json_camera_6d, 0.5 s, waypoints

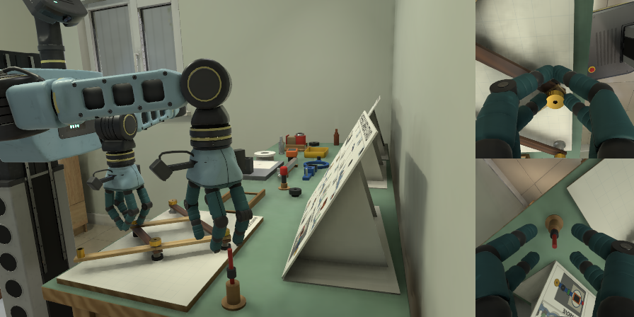R -31 113 518, 5 98 20, -53 -14 83, 35, tips 19 -26 131, 19 26 131, -19 26 131, -19 -27 131. L -249 144 781, 6 98 20, -89 -4 44, 0, tips 18 4 131, 19 -7 131, -19 -16 131, -19 17 131. Base. Camera 326, -5 -98 -20
{"right": {"position": [-0.031, 0.113, 0.518], "rotation": [-0.843, 0.148, -0.517, -0.535, -0.139, 0.833], "gripper": 0.035, "thumb": [0.019, -0.026, 0.131], "index": [0.019, 0.026, 0.131], "middle": [-0.019, 0.026, 0.131], "ring": [-0.019, -0.027, 0.131]}, "left": {"position": [-0.249, 0.144, 0.781], "rotation": [-0.443, 0.207, -0.872, -0.895, -0.041, 0.445], "gripper": 0.000, "thumb": [0.018, 0.004, 0.131], "index": [0.019, -0.007, 0.131], "middle": [-0.019, -0.016, 0.131], "ring": [-0.019, 0.017, 0.131]}, "base": [0.000, 0.000, 0.000]}

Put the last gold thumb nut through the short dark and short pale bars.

{"right": {"position": [-0.030, 0.114, 0.517], "rotation": [-0.843, 0.147, -0.517, -0.535, -0.138, 0.833], "gripper": 0.035, "thumb": [0.019, -0.026, 0.131], "index": [0.019, 0.026, 0.131], "middle": [-0.019, 0.026, 0.131], "ring": [-0.019, -0.027, 0.131]}, "left": {"position": [-0.254, 0.143, 0.786], "rotation": [-0.777, 0.172, -0.606, -0.627, -0.122, 0.769], "gripper": 0.000, "thumb": [0.018, -0.006, 0.126], "index": [0.019, 0.008, 0.123], "middle": [-0.019, 0.000, 0.124], "ring": [-0.019, 0.001, 0.124]}, "base": [0.000, 0.000, 0.000]}
